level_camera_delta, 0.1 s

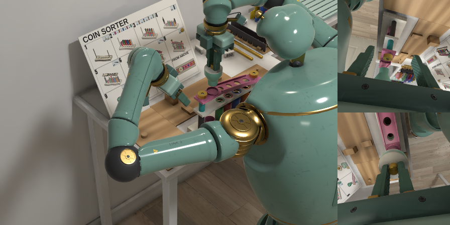R 129 975 1380, 0 100 0, 64 0 -76, 16. L 18 1022 1291, 41 83 37, -66 0 75, 70. Base. Camera 1241, 0 64 76, 100 0 0

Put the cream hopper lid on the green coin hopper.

R500505500500500500493 L500500500 B500500500
